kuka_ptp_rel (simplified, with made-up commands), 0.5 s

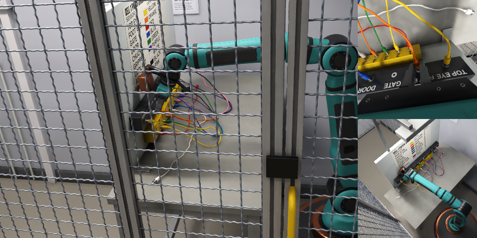R joints -29 3 89 -3 63 8, 701 336 181, 38 15 -91, -37 93 0, 13. Camera -253 1452 901, 54 -70 -47, -82 -57 -9

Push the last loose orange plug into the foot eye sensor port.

PTP_REL {A1 0.01, A2 0.28, A3 -0.32, A4 0.02, A5 0.08, A6 -0.01}
GRIP(0.0)
